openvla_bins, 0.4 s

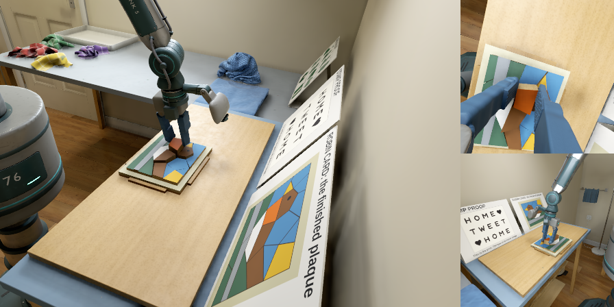R -137 -41 869, 6 76 65, 95 16 -28, 34. Camera 554, 9 -81 -58

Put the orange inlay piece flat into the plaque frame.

128 128 128 110 125 132 86
